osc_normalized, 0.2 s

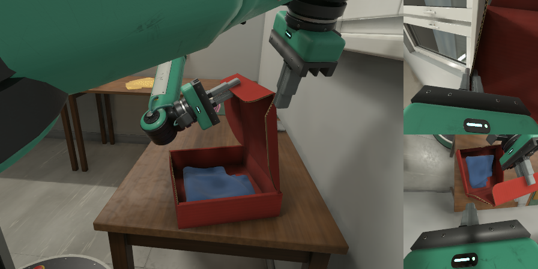R 657 -187 300, -2 34 -94, -9 94 34, 0. L 626 16 281, 88 8 46, 46 4 -89, 6. Base. Camera 487 -577 404, 9 92 -39, 100 -9 2

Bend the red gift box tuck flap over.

[0.001, 0.002, 0.000, 0.000, 0.000, 0.000, 1.00, 0.011, -0.002, -0.013, 0.018, -0.119, 0.002, 0.88, 0.000, 0.000, 0.000]
